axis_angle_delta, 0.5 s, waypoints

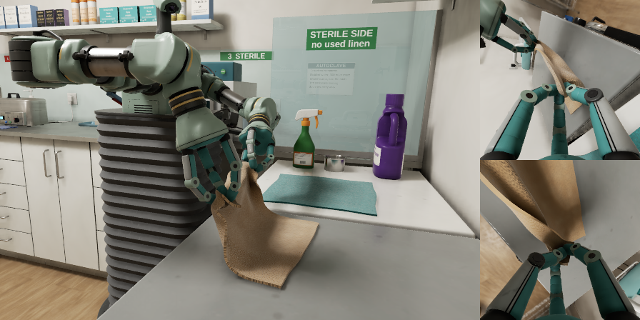R 465 -580 966, 39 0 -92, 54 -81 23, 7, tips 0 5 144, 7 9 148, -18 0 143. L 459 -363 966, 16 -86 -49, -74 22 -64, 0, tips 0 10 147, 5 -6 146, -5 -4 147. Camera 655 -1090 1142, -29 93 -21, 95 30 2

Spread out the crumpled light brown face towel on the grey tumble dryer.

right position: -7.1 0.0 -6.9; rotation: 0.98 -0.06 0.18 5.3; gripper: 1.7; thumb: 0.0 1.6 -1.2; index: -2.8 -2.1 -2.4; middle: 2.2 -0.3 -1.2
left position: -7.3 0.0 -6.9; rotation: 0.32 -0.68 -0.66 19.1; gripper: 2.6; thumb: 0.0 -2.4 -1.6; index: -2.5 1.8 -2.1; middle: 2.7 1.7 -2.4
